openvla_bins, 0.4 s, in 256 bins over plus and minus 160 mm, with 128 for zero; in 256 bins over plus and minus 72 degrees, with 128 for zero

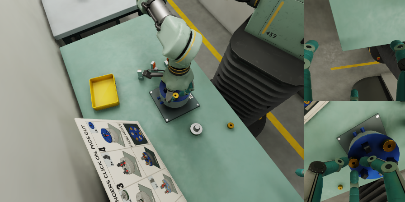R 83 -27 619, 6 43 90, 54 -77 33, 25, tips 0 -20 146, 17 10 146, -17 10 146. L 415 219 391, 6 43 90, -73 -60 34, 142, tips 0 82 147, 71 -41 147, -71 -41 147. Base. Camera 689, -6 -43 -90

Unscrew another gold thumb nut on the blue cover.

128 128 128 133 164 203 45 128 128 128 128 128 128 128 128 128 128 128 128 128 128 128 255 128 128 128 128 128 128 128 128 128 128 128 128
